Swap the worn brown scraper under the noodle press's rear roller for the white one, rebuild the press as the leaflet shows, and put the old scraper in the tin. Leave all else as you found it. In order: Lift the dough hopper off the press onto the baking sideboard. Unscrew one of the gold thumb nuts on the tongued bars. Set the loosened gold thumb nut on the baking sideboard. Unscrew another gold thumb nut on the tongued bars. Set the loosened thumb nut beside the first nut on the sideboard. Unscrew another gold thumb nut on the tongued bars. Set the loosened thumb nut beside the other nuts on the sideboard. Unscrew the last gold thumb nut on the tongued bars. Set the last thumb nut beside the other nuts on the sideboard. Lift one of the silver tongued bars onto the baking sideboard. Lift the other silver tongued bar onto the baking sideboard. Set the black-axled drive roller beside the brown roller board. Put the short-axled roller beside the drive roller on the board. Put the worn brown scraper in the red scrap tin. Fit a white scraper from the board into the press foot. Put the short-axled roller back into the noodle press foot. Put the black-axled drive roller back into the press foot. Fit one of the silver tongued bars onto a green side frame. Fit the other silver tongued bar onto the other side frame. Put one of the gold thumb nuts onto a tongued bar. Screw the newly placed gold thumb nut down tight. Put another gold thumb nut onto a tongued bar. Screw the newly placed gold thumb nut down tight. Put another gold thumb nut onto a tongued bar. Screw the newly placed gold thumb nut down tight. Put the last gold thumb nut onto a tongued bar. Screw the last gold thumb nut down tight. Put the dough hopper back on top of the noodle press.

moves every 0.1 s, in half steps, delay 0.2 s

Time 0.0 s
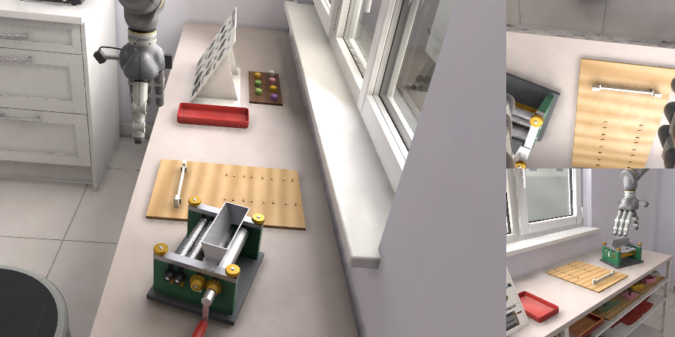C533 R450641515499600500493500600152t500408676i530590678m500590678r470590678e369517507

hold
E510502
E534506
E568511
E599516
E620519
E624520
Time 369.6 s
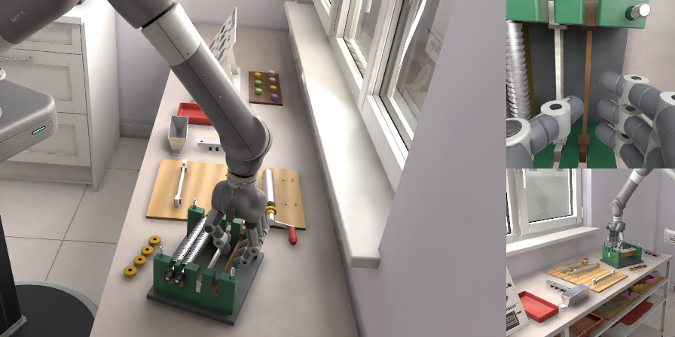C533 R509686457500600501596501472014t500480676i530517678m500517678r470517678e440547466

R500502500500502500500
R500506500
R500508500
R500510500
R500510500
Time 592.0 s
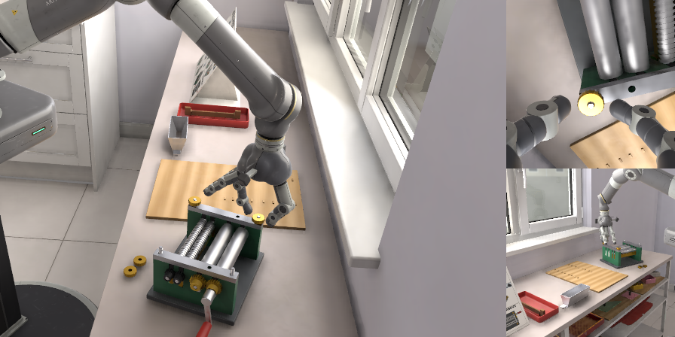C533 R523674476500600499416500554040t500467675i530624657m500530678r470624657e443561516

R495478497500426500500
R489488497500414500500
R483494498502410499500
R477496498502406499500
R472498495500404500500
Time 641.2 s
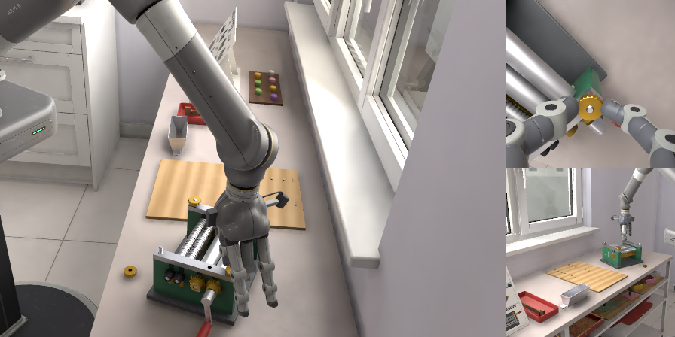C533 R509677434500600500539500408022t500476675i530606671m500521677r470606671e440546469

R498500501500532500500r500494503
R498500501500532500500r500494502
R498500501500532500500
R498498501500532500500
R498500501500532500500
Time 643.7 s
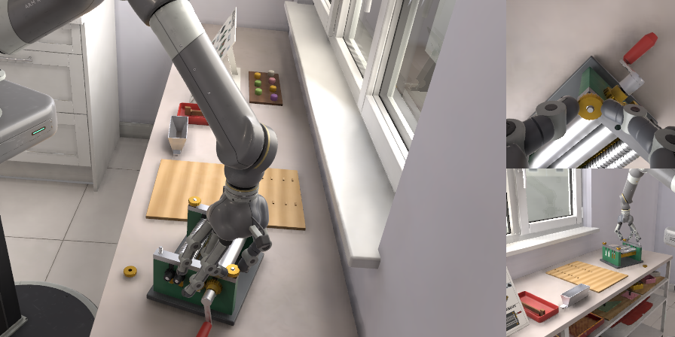C533 R510677433501600499407500463022t500476675i530603674m500521677r470594676e445552486

R499500502502534499500
R499500502502534499500
R499498502500534500500
R499500502500532500500
R499500502500534500500
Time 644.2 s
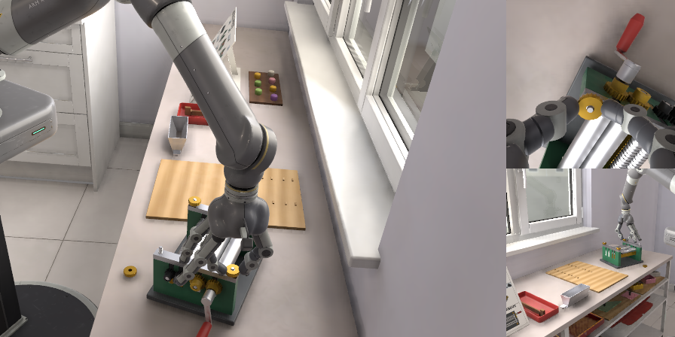C533 R509677433500600499400500497022t500476675i530603674m500521677r470594676e447554489

R499498502501534502500
R501500504501532502500
R501500504500524500500
R499498502500516500500
R499500502500514500500
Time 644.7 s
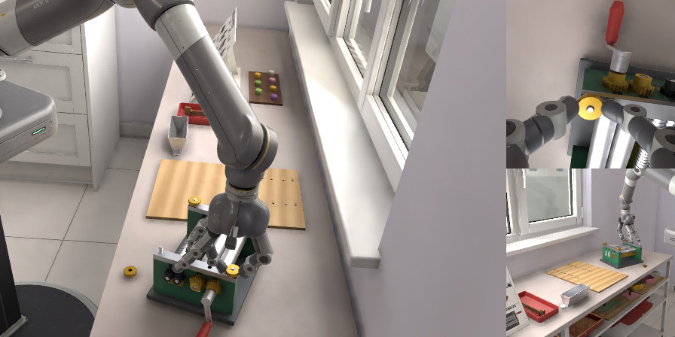C533 R509677433500600499403500524022t500476675i530603674m500521677r470594676e448557492

R499500502500512500500
R499498504500512500500
R501500504500512500500
R501500502502512499500
R499498502502512499500
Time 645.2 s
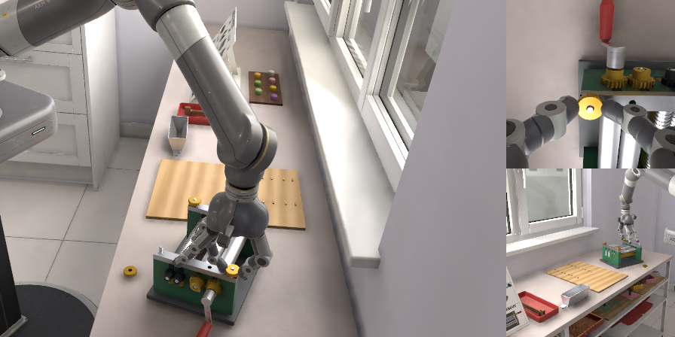C533 R509677432500600499406500535022t500476675i530603674m500521677r470594676e448558494

R500500500500500500500
hold
hold
hold
hold
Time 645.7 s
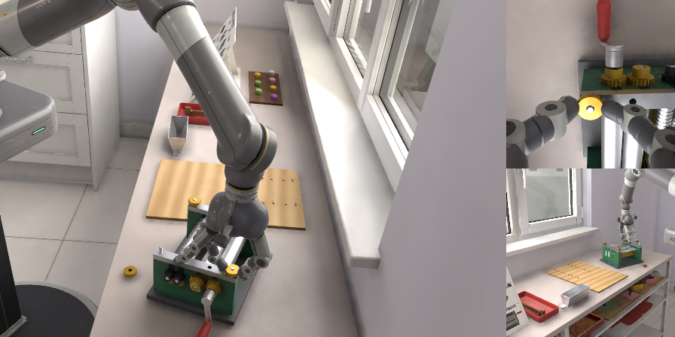C533 R509677432500600499407500536022t500476675i530603674m500521677r470594676e448558494

Rt500520492m500468485
Rt500510497i500502499m500484494
Rt500499500i500501500m500500501
Rt500498500m500501500
Rt500497500m500502500
Rt500497499i500499501m500503499
Rt500494500i500507496m500507500r500510495
Ri500513491m500507500r500516492
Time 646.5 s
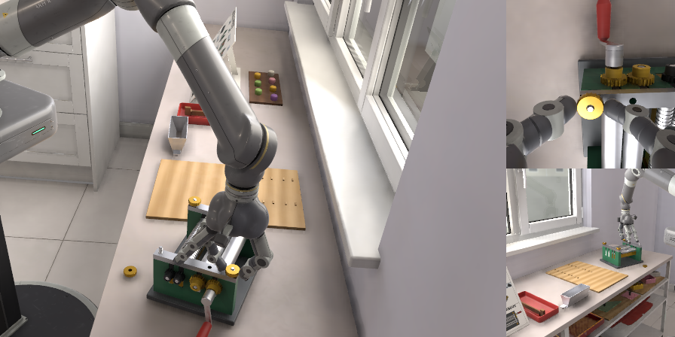C533 R509677433500600499407500537029t500472675i530603673m500525678r470594676e448558494

Ri500510493m500505500r500522488
Ri500513490r500516490
Ri500510492r500514490
R500496500i500509492r500509493
R500490500i500505495
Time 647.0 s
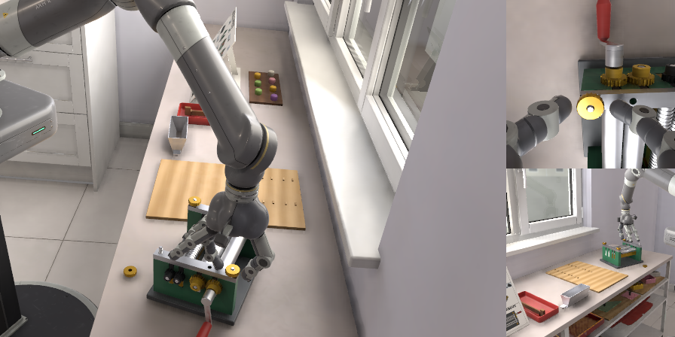C533 R509677433500600499407500537039t500468675i530619662m500531678r470618663e448558494

R500490500i500503497
Rr500501499
Rr500501499
hold
hold
R500490500500494500500
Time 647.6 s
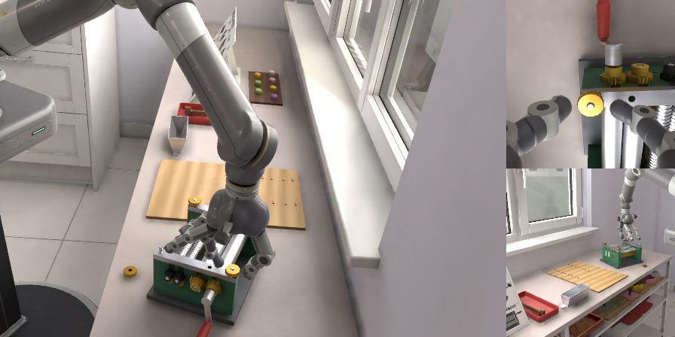C533 R509675433500600499407500537040t500468675i530624657m500531678r470624657e448557494

R500474500500482500500
R498468501500460500500
R496474501500436500500
R492484502500422500500
R486492504500414500500
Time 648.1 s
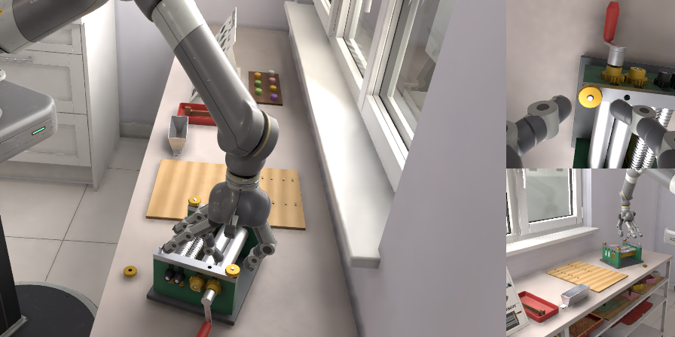C533 R509670433500600499400500507040t500468675i530624657m500531678r470625657e445552491

R483494507500410500500
R480496510500408500500
R474496511501406502500
R468496513501404502500
R465498516502402499500
